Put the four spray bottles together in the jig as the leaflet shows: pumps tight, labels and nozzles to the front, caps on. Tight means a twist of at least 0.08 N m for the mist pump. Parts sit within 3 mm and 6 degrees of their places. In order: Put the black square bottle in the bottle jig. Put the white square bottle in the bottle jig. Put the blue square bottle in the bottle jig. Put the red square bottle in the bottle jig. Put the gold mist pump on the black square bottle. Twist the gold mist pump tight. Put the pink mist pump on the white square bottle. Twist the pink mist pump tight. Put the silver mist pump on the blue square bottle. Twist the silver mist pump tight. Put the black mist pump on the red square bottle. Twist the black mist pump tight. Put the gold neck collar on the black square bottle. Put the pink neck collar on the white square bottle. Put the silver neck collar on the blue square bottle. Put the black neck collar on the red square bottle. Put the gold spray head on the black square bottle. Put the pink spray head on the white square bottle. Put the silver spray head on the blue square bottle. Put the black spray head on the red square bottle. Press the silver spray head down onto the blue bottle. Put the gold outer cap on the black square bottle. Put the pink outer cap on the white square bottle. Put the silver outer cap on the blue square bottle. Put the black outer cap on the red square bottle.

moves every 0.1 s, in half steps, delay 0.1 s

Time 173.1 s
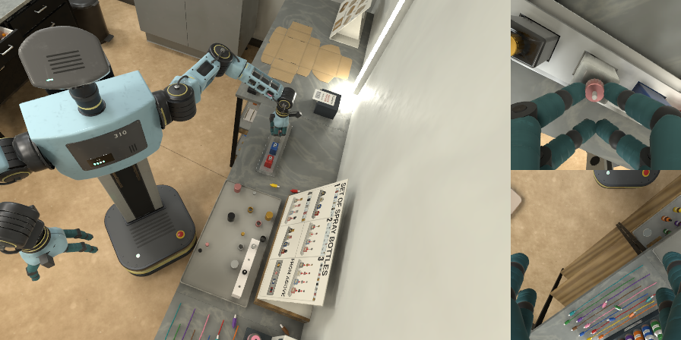C559 R409700298500600500586500552112t519434631i519566631m481566631r481434631e334643312 L562778466500600500508500400012t519513631i519485631m481493629r481507629e492696479

L505502522499644502500m500501499e504498498
L508500520500644500500i500509497r500499499e509500497
L513502516500646500500e513500494
L516502513500636500500t500496499e516498494
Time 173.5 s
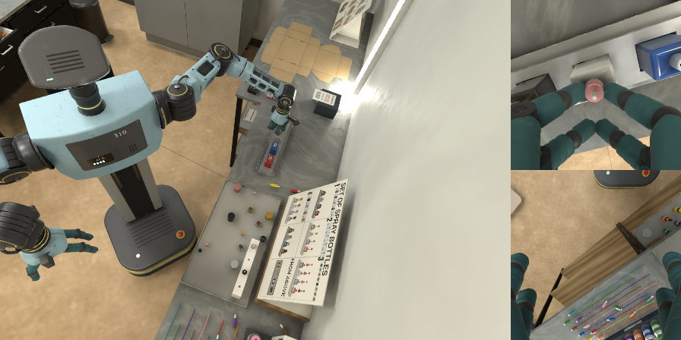C559 R409700298500600501586500552112t519434631i519566631m481566631r481434631e334643312 L563778470500600500431500428012t519513631i519485631m481493629r481507629e492696479

L516500508500618500500t500495498i500510496m500502499r500498499e517500492
L511500505500586500500t500494498i500512496m500503499r500497499
L506500502500550500500
Lm500504499r500496499
